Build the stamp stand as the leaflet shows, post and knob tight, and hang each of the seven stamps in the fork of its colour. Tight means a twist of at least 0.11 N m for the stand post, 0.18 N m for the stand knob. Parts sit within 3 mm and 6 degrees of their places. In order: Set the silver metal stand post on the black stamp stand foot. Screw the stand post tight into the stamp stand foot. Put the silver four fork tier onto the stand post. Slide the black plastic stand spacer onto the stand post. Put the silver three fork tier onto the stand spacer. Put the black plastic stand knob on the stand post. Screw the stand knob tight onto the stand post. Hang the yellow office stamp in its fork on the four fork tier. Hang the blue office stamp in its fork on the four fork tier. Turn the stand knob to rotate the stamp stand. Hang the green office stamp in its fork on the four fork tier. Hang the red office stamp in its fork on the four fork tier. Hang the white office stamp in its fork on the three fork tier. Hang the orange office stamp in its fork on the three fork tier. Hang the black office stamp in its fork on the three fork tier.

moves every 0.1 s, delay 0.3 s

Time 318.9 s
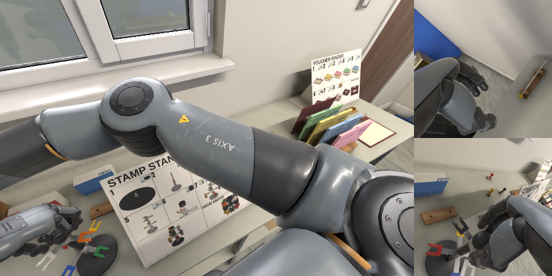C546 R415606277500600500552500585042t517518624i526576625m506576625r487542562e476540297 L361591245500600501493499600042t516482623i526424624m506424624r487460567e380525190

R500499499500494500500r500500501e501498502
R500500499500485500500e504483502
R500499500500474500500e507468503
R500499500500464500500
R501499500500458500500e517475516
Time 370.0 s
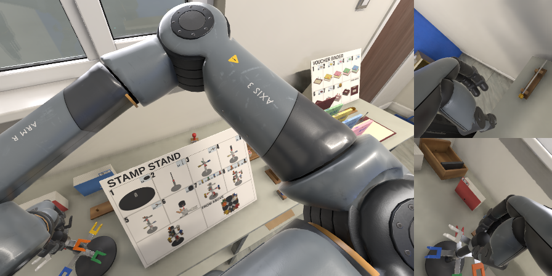C546 R415607276499600500426500567019t516527623i525562624m506564624r486543556e494523314 L360591245500600501493499600042t516482623i526424624m506424624r487460567e380525190

R501503500
R501503500500502499500
R500503499500504499500
R500503499500506499500
R501503500500507500500
R501503500499508500500
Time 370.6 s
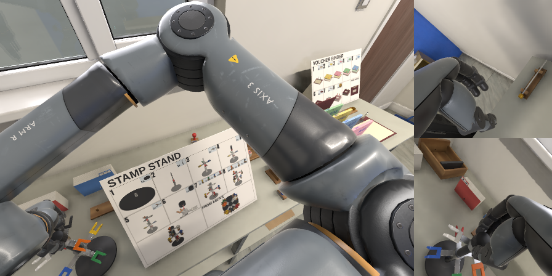C546 R415606275500600500427500568019t516527623i525562624m506563624r486543556e495523314 L360591245500600501493499600042t516482623i526424624m506424624r487460567e380525190

R501503500499508499500
R500503499500507499500
R501503499500506499500
hold
R501503499500502500500
